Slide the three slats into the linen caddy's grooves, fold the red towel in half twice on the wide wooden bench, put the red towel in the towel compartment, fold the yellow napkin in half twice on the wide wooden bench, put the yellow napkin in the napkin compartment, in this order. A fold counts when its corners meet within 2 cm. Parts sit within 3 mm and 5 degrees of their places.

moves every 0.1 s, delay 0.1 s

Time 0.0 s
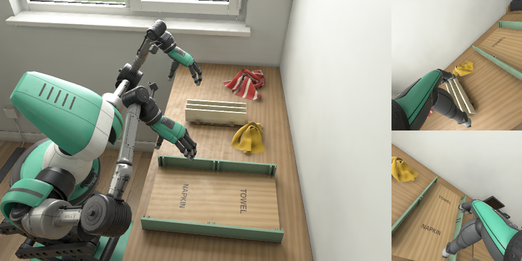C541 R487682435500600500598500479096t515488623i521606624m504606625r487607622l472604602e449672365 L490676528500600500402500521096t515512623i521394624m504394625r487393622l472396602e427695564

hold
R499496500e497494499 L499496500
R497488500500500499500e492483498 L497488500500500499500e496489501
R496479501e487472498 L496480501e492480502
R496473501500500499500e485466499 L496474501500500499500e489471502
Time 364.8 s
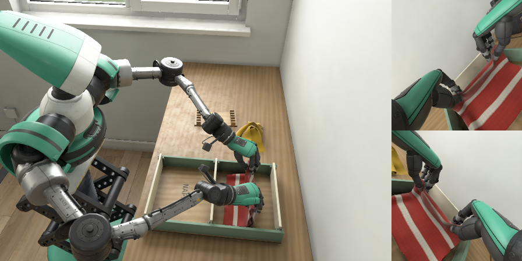C541 R551723411531595511589467532000t516537625i522551626m506552627r487547621l472549609e443675352 L555723448530594486416533542000t516462626i522448626m509448626r487453621l472451610e476675540

R510514498500501501500 L511514499
R508515498499501502500 L509514499501500501500
R507513498 L507513499501500501500
R505509498 L505509500
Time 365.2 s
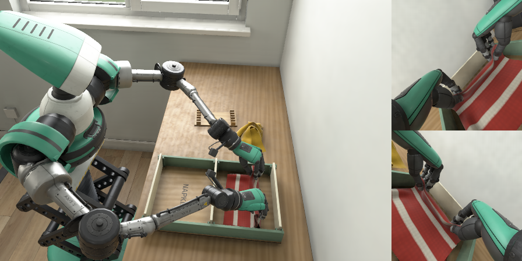C541 R555729411529595510590469532000t516537625i522551626m506552627r487547621l472549609e446676356 L558729448528595486415531543000t516462626i522448626m509448626r487453621l472451610e477677535

R503505499500500500500 L503505500500499501500
hold
R500500500 L500500501500500500500
hold
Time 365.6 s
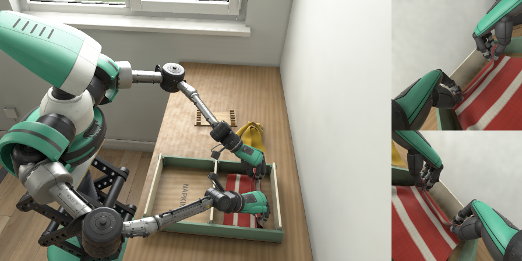C541 R555730411529595510590469532000t516537625i522551626m506552627r487547621l472549609e447677357 L559730448527595486415530542000t516462626i522448626m509448626r487453621l472451610e478677534

hold
R500498499 L500498501
R500496499 L500496501
R499492499 L500492500500500499500
R499489499500500499500 L500489500
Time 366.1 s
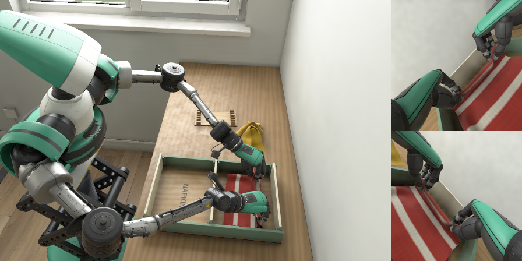C541 R555729411529595510590469531000t516537625i522551626m506552627r487547621l472549609e447676357 L559729448527595486415530542000t516462626i522448626m509448626r487453621l472451610e478677535

R499485499 L499485500500500499500
R499482500500500499500 L499482501499500499500e500490504
R498479500500500498500 L499479501499500498500
R498477499501500498500 L499478501
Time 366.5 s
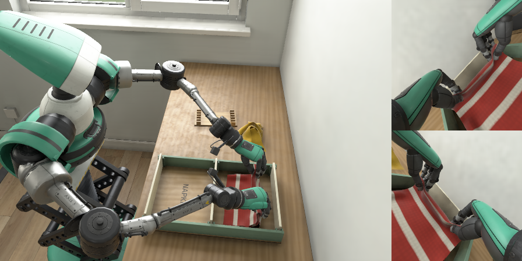C541 R555721411531594510589467531000t516537625i522551626m506552627r487547621l472549609e446674355 L559721448530594485415533542000t516462625i522448626m509448626r487453621l472451610e478673536

R499477499 L499478500499500499500
R500477499500500498500e499489496 L500476501499500498500
R500478500500500498500 L500475501
R500477501 L500476501500500498500
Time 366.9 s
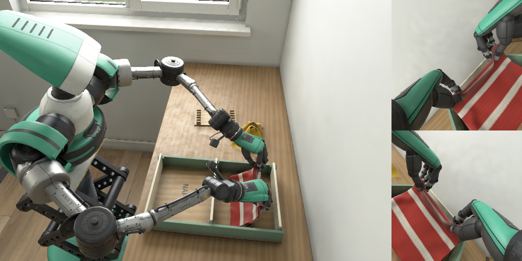C541 R555712410534593511588465531000t516537625i522551626m506552627r487547621l472549609e445670353 L559712448532594484416535541000t516462625i522448626m509448626r487453621l472451610e477670538

R501476500501500499500 L501475501499500498500
R502477499501499498500 L502477501e500488502
R503478499 L503477500499500499500
R504478499500500499500 L505477499
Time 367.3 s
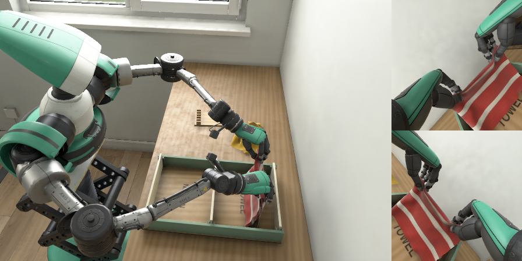C541 R556703410535593513587462531000t516537625i522551626m506552627r487547621l472549609e445667353 L559703448534593483417537541000t516462625i522448626m509448626r487453621l472451610e478666539

R505478500500500498500 L506478499500500499500
R505477500 L505478499500500498500
R505478499501500499500 L505478499
R506478499 L506478499499500499500
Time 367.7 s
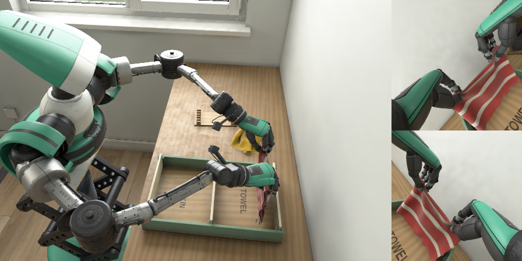C541 R558693410537592513587461531000t516537625i522551626m506552627r487547621l472549609e446664354 L562692447536592483418539541000t516462625i522448626m509448626r487453621l472451610e478663537

R508478499500500498500 L508479499499500499500
R510480499e506490506 L511481500499500499500
R514484498500500499500 L514485499499500499500e503491492
R518488498501500499500 L518489499500500498500
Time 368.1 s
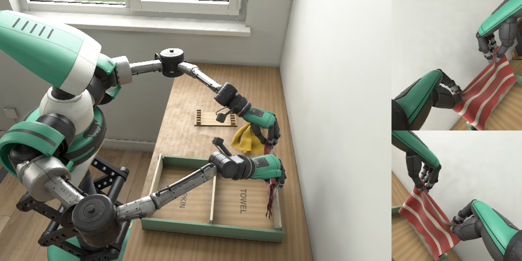C541 R563684410539591513586459531000t516537625i522551626m506552627r487547621l472549609e449660357 L567685447537591482418541540000t516462625i522448626m509448626r487453621l472451610e479660534

R521492498 L521493499500500498500
R522498498500500499500 L521498498
R521500498 L521500498499500499500
R519500497 L519500498
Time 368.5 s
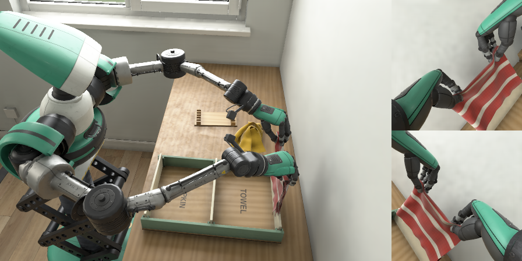C541 R572683409539591514586458531000t516537625i522551626m506552627r487547621l472549609e455661365 L576683446538591481419542540000t516462625i522448626m509448626r487453621l472451610e481659528

R515500498500501498500 L515500498
R511500498 L511499498500500499500
R507500498500500499500 L507499499
R504500499 L505500500
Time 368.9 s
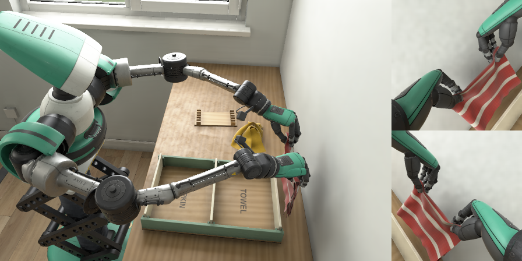C541 R578683408541590514585457530000t516537625i522551626m506552627r487547621l472549609e458661371 L581683445538590481419543540000t516462625i522448626m509448626r487453621l472451610e482659523

L502500500
hold
hold
hold
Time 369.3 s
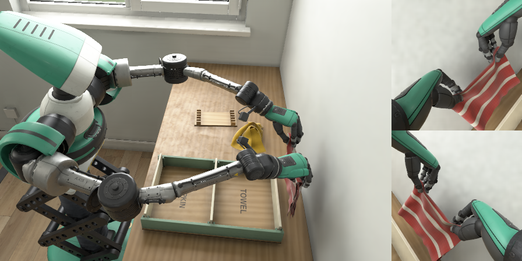C541 R578683408541590514585457530000t516537625i522551626m506552627r487547621l472549609e458661372 L582683445539590481419543540000t516462625i522448626m509448626r487453621l472451610e482660522

hold
hold
hold
hold
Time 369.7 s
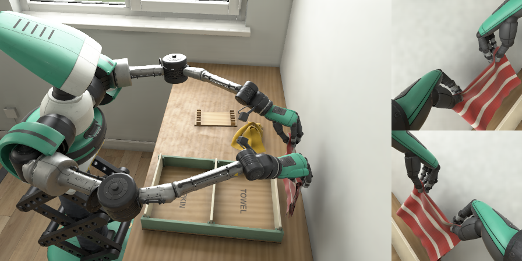C541 R578683408541590514585457530000t516537625i522551626m506552627r487547621l472549609e458661372 L582683445539590481419543540000t516462625i522448626m509448626r487453621l472451610e482660522

hold
hold
hold
hold
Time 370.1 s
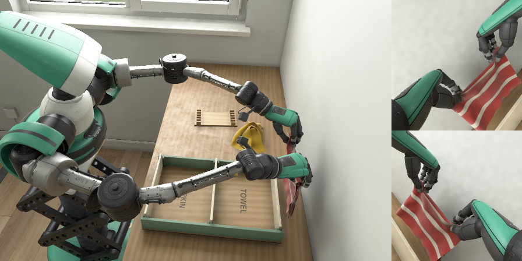C541 R578683408541590514585457530000t516537625i522551626m506552627r487547621l472549609e458661371 L582683445539590481419543540000t516462625i522448626m509448626r487453621l472451610e482660522

R500501500 L500501500
R500503500 L500503500
R500507500 L500507500
R500511500 L499511501
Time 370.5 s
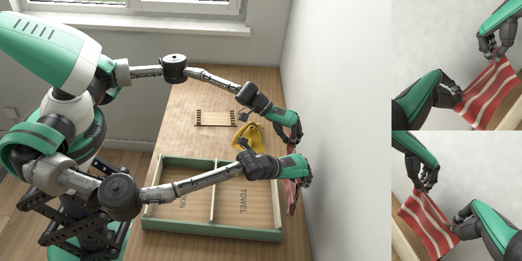C541 R578685408541590514585457530000t516537625i522551626m506552627r487547621l472549609e458662372 L582685445539590481419543540000t516462625i522448626m509448626r487453621l472451610e482660522

R500514500 L500514501
R500515500 L500515501
R499516499 L500516501e499504501
R499516499 L499516501
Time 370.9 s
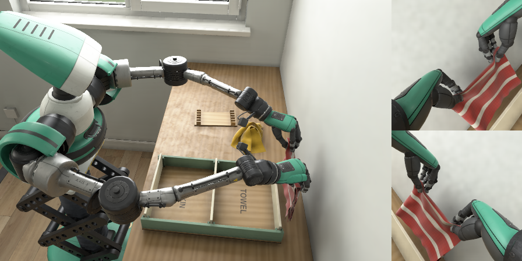C541 R579691408541590514585457530000t516537625i522551626m506552627r487547621l472549609e458665371 L582691445539590481419543540000t516462625i522448626m509448626r487453621l472451610e482663523

R497515500 L497514501
R495515501 L495515501
R492512501 L491511501
R488510501e492500485 L487509502
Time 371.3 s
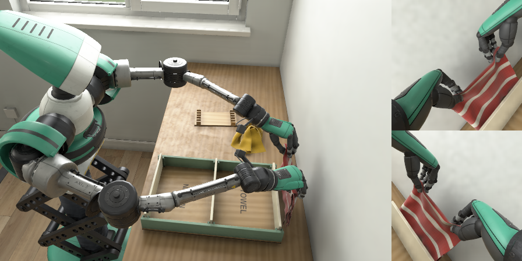C541 R577698408541590514585457530000t516537625i522551626m506552627r487547621l472549609e456668369 L580698446539590481419543540000t516462625i522448626m509448626r487453621l472451610e482666525

R485508501 L485508502
R485506501 L486507502
R486507501 L486507502
R487507501500500501500 L486508502
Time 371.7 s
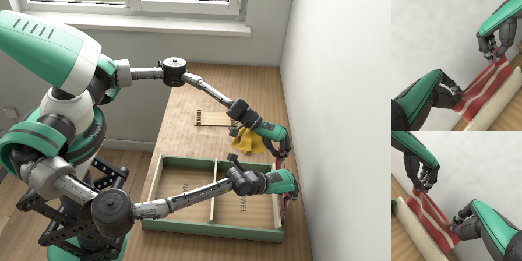C541 R571701409541590514585456530000t516537625i522551626m506552627r487547621l472549609e452668362 L575701446539590481419544540000t516462625i522448626m509448626r487453621l472451610e480668530

R486508502 L486508502501500501500
R486508502499500502500 L485507502501500502500e497499509
R485507501 L485507502
R485506502 L486507502
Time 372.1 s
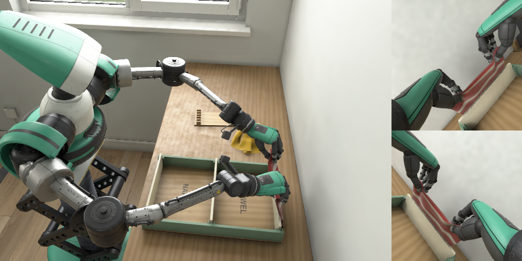C541 R565705410540591514586458530000t516537625i522551626m506552627r487547621l472549609e449669358 L568704447538591482418542540000t516462625i522448626m509448626r487453621l472451610e479669534

R486508501500500502500 L486509502501500502500
R487509501 L486509502
R487510501499500502500 L487510501501501502500
R487511501499499502500 L488511501501501502500
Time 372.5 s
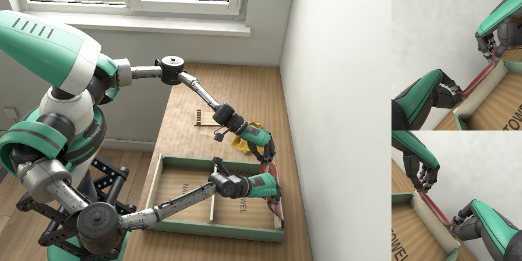C541 R560708410538592513587460530000t516537625i522551626m506552627r487547621l472549609e446671355 L563708447536592482418540540000t516462625i522448626m509448626r487453621l472451610e478671537

R488511501499499502500 L489511501501500502500
R489512502499500502500 L489511501501500502500
R489511502499500502500 L489511502501500502500
R489511501499500503500 L489511502501500502500
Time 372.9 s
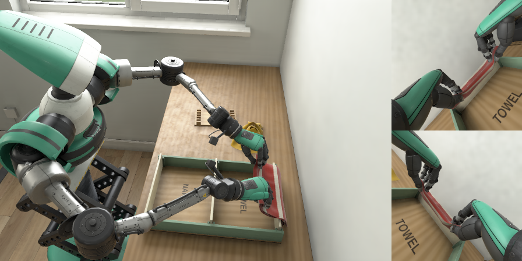C541 R554714411535593512588463531000t516537625i522551626m506552627r487547621l472549609e444673353 L557714448533593484417537541000t516462625i522448626m509448626r487453621l472451610e477673539

R489512501 L489511502501500502500
R489512501499500502500 L489511501501500503500e499500503
R489511501499500503500e496499496 L489511501502500503500
R488511501499500503500 L488510501502500502500
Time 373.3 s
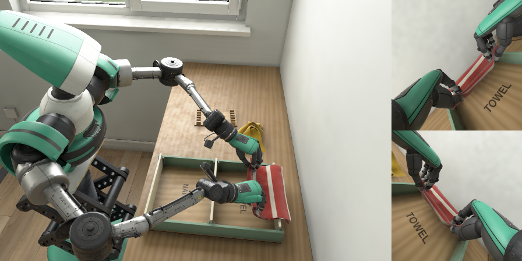C541 R549719411531594511589467531000t516537625i522551626m506552627r487547621l472549609e442674351 L552719448530594485415533542000t516462625i522448626m509448626r487453621l472451610e476674540

R488510501499500503500 L487511502501500502500
R487510502499500503500 L487510502501500503500
R486508502499500503500 L488509502501500503500
R486508502499500503500 L487509501502500503500
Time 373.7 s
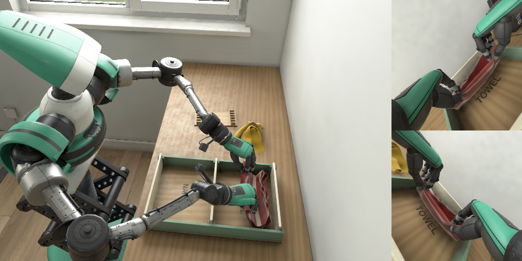C541 R543724412528596509590471532000t516537625i522551626m506552627r487547621l472549609e440675349 L547724449526596487414529542000t516462625i522448626m509448626r487453621l472451610e475675542

R486508501499499503500 L486508502502501503500
R485507501499499503500 L485507502
R486505501 L486505502501501502500
R488504501499500502500 L488503502501501502500
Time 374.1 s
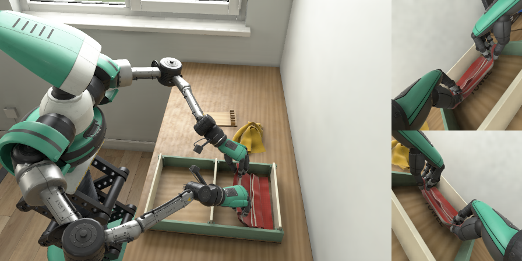C541 R537727413524597509591474533000t516537625i522551626m506552627r487547621l472549609e437676347 L541727450523597489414526544000t516462625i522448626m509448626r487453621l472451610e474676544

R492503501 L492502501501501502500
R495502500 L495502501
R498500500500499501500
hold
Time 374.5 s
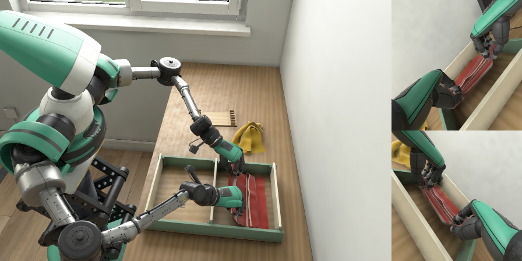C541 R535728413522597508591476533000t516537625i522551626m506552627r487547621l472549609e437676347 L538728450521597489414524544000t516462625i522448626m509448626r487453621l472451610e473676545

hold
R500500499
hold
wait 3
R501498499 L502497500
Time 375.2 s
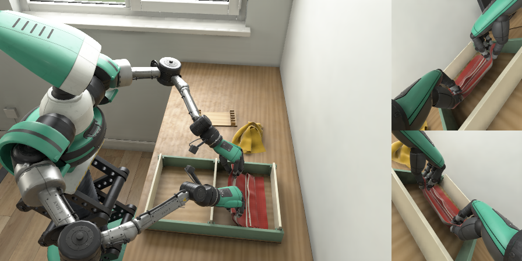C541 R535728413522597508591476533000t516537625i522551626m506552627r487547621l472549609e437676347 L538728450521597489414524544000t516462625i522448626m509448626r487453621l472451610e473676545

R503495499500500499500 L504495500500500499500
R507491499500501498500 L506491500499500498500e502494499
R510488498501501497500 L509488499499499498500
R512484498501500497500 L512484499499499497500
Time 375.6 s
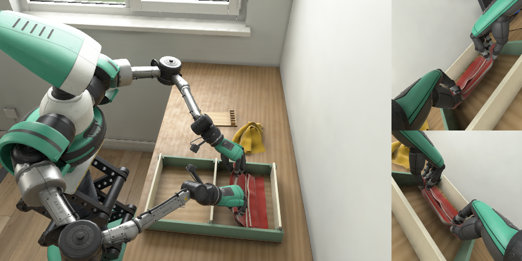C541 R538724412525596509591473532000t516537625i522551626m506552627r487547621l472549609e437675347 L541724449523597488414526543000t516462625i522448626m509448626r487453621l472451610e474675544

R513482498501500497500e504492502 L513482498498500496500
R513481498501500496500 L513481499498500496500
R511482498501500496500 L512481499498499496500
R511481498501500496500 L512481499498499496500
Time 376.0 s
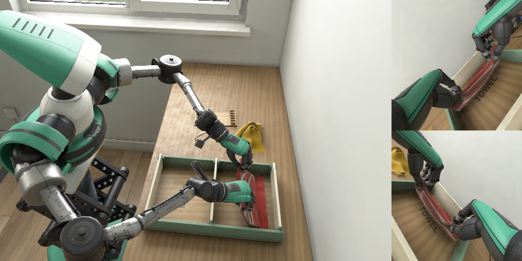C541 R543717412529595511589469532000t516537625i522551626m506552627r487547621l472549609e439673348 L546717449528595486415532542000t516462625i522448626m509448626r487453621l472451610e475673543

R511480499501500496500 L512480499498500496500
R510480499501500496500 L511479499498500496500
R510479498501500496500 L509480499498500496500
R509480498501500496500 L509480500498500497500
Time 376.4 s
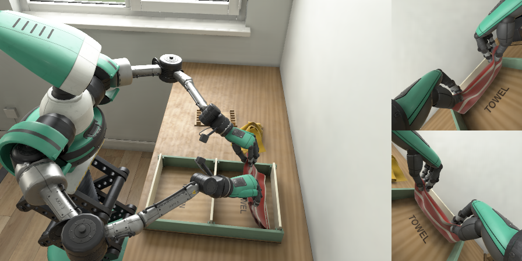C541 R548709411535593512588463531000t516537625i522551626m506552627r487547621l472549609e440671349 L551709448534593484417537541000t516462625i522448626m509448626r487453621l472451610e475671543

R509481498502500496500 L509479500498500497500
R510481498502500496500 L510480500498500496500e502491499
R510480498501500496500e504492502 L510481499499500496500
R509482499500500497500 L509483499499500497500
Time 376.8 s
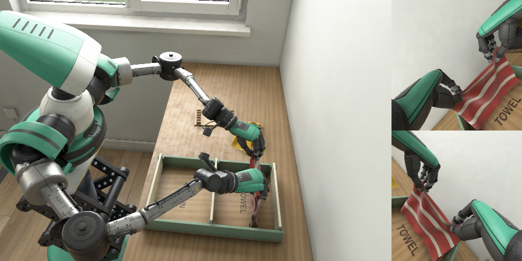C541 R552700411540591514585458530000t516537625i522551626m506552627r487547621l472549609e442669349 L556700448538590481419543540000t516462625i522448626m509448626r487453621l472451610e476668542

R507484499501501498500 L507484500499500498500
R505488499501500498500 L505489500499500499500
R503492499 L503492499499500499500
hold
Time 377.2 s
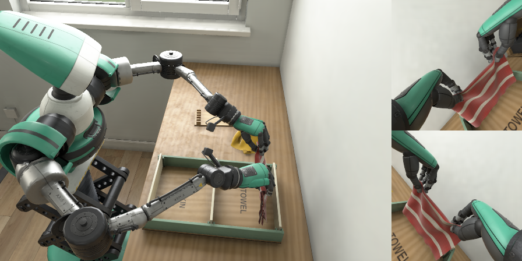C541 R555695410542589515584455530000t516537625i522551626m506552627r487547621l472549609e443667350 L559695448540589480420545540000t516462625i522448626m509448626r487453621l472451610e477666541

hold
hold
hold
hold
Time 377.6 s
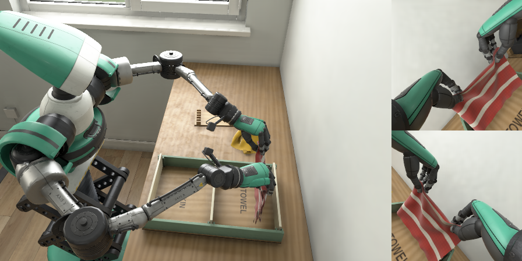C541 R555695410542589515584455530000t516537625i522551626m506552627r487547621l472549609e443667350 L559695448540589480420545540000t516462625i522448626m509448626r487453621l472451610e477666541

hold
L500499501
hold
hold
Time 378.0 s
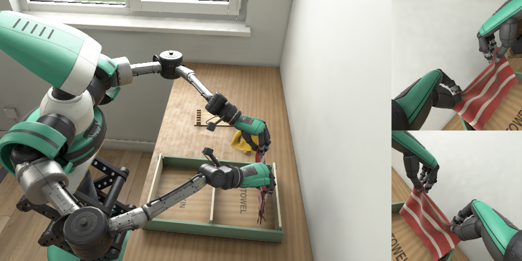C541 R555695410542589515584455530000t516537625i522551626m506552627r487547621l472549609e443667350 L559695448540589480420545540000t516462625i522448626m509448626r487453621l472451610e477666541

hold
hold
hold
hold
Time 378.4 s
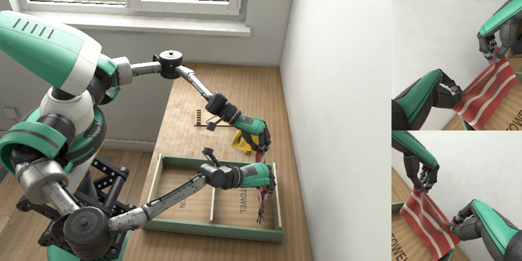C541 R555695410542589515584455530000t516537625i522551626m506552627r487547621l472549609e443667350 L559695448540589480420545539000t516462625i522448626m509448626r487453621l472451610e477666541

hold
hold
hold
hold
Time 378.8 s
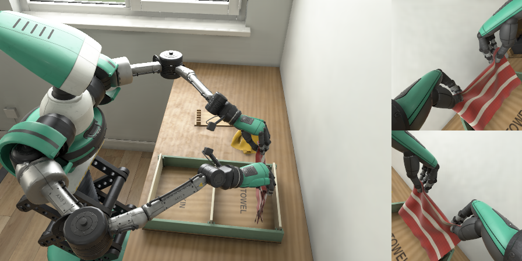C541 R555695410542589515584455530000t516537625i522551626m506552627r487547621l472549609e443667350 L559695448540589480420545539000t516462625i522448626m509448626r487453621l472451610e477666541

hold
hold
hold
hold
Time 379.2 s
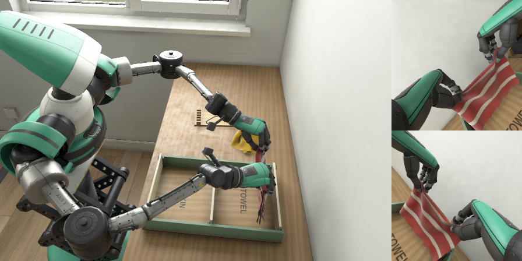C541 R555695410542589515584455530000t516537625i522551626m506552627r487547621l472549609e443667350 L559695448540589480420545539000t516462625i522448626m509448626r487453621l472451610e477666541

hold
hold
hold
hold
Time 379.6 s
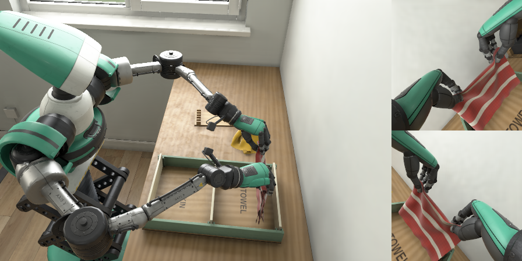C541 R555695410542589515584455530000t516537625i522551626m506552627r487547621l472549609e443667350 L559695448540589480420545539000t516462625i522448626m509448626r487453621l472451610e477666541

hold
hold
R501500500 L501500500
R502500500 L502501500
R505501500 L505501500
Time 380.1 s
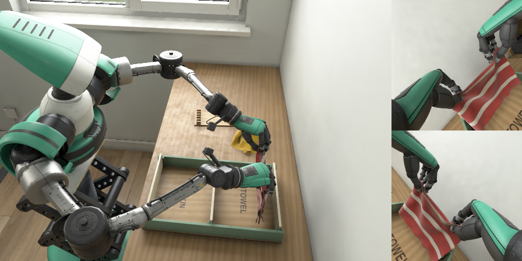C541 R556695410542589515584455530000t516537625i522551626m506552627r487547621l472549609e443667351 L560695448540589480420545539000t516462625i522448626m509448626r487453621l472451610e477666541

R507501499 L507501499
R510502499500500499500 L510502498500500499500
R513502498 L512502498
R514503498 L513502498
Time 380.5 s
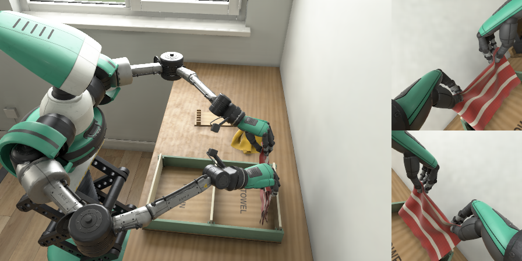C541 R560696410543589515584455530000t516537625i522551626m506552627r487547621l472549609e445667353 L564696447541589480420545539000t516462625i522448626m509448626r487453621l472451610e478667538

R514503498 L513503499
R512505499 L513505499
R511506499 L512507499
R509509499 L510510499
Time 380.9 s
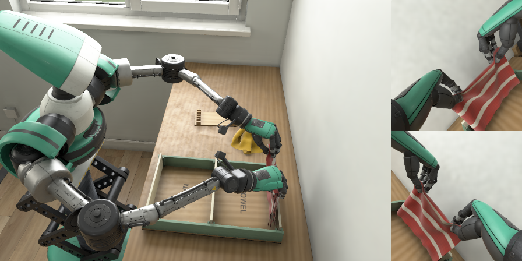C541 R566699410543589515584455530000t516537625i522551626m506552627r487547621l472549609e449668357 L569698447541589480420545540000t516462625i522448626m509448626r487453621l472451610e479668534

R506511500 L507511500
R500510500 L500510501
R493507500e496500495 L493508501
R488505501500500501500 L488506501500500500500
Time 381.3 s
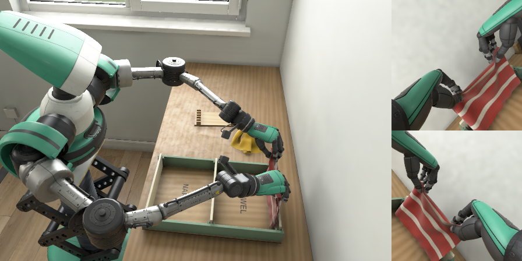C541 R566703410543589515584455530000t516537625i522551626m506552627r487547621l472549609e449670358 L570703447541589480420545539000t516462625i522448626m509448626r487453621l472451610e479670534

R487504501 L486504501500500501500
R487506502499500501500 L486504502501500502500
R487505501499500501500 L486505502e498498508
R487505501500500502500 L487506502
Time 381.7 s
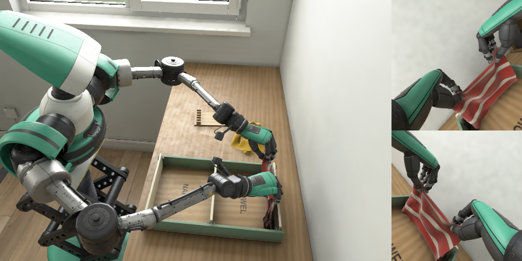C541 R561705410542590514584456530000t516537625i522551626m506552627r487547621l472549609e446671354 L564705447539590481419544540000t516462625i522448626m509448626r487453621l472451610e478671538

R487505501500500502500 L487505501500500501500
R487505502499500501500 L487505501501500502500
R488507501499500502500 L488506502501500502500
R489508502 L488508501501500502500
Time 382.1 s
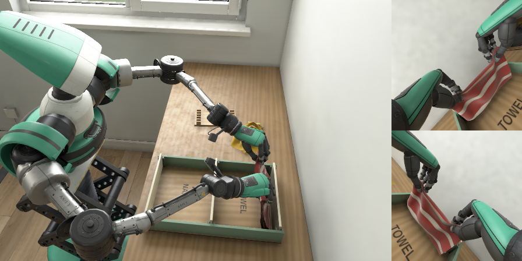C541 R555708411539591514586458530000t516537625i522551626m506552627r487547621l472549609e443672352 L558708448538591482419542540000t516462625i522448626m509448626r487453621l472451610e477672540

R489508502500500502500 L489509501501500502500
R489508502499500502500 L489508501501500502500
R489508502499500502500 L489507501501500502500
R489509502499500503500 L488508501501500502500
